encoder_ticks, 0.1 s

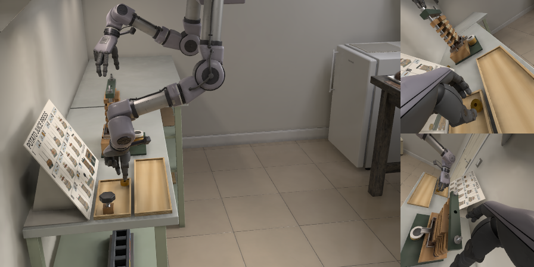R joints 0 7 122 39 -98 -46, 406 -201 304, 0 0 -100, 48 88 0, 96, tips 15 -10 124, 26 103 125, 5 104 125, -11 40 66, -27 37 59. L joints -1 10 76 49 -70 -89, 357 248 51, 0 0 -100, -28 96 0, 33, tips 15 -24 124, 23 -71 125, 5 -72 125, -11 -40 66, -27 -38 59. Torso joints 710. Base. Camera 252 1665 757, -11 -92 -37, -99 12 -2
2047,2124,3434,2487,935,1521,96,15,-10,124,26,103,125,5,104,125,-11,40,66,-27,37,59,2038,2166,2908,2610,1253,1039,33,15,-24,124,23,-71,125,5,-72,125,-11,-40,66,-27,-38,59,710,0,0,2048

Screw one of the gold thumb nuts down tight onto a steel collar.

2047,2124,3433,2487,936,1521,96,15,-10,124,26,103,125,5,104,125,-11,40,66,-27,38,59,2061,2159,2838,2616,1284,999,34,15,-22,124,23,-71,125,5,-72,125,-11,-40,67,-27,-38,60,710,0,0,2048
